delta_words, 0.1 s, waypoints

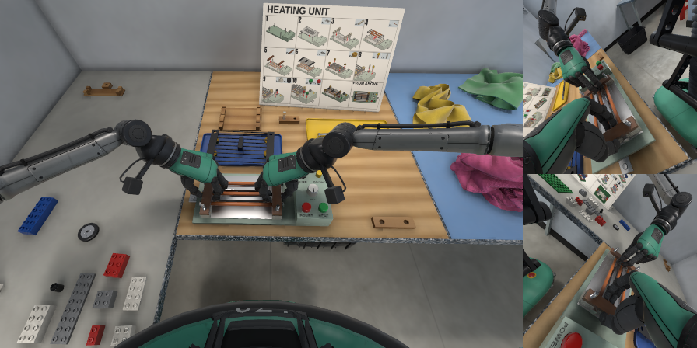R 37 515 294, -2 100 4, -100 -2 1, 23, tips 15 27 125, 23 66 125, 6 66 125, -10 43 56, -22 42 51. L -133 514 296, 1 100 -2, -100 1 -1, 23, tips 14 -26 125, 23 -64 125, 6 -65 124, -10 -43 56, -22 -42 50. Base. Head 0 52. Camera 1363, 0 82 57, 100 0 0

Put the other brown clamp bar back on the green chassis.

R right 0 tipaway 0 open 10t500493499i500507500m500507500r500498503l501498502 L up 1 away 1 open 10t501506500i500492500m500492501r500502504l500501503 B500500500 E500498
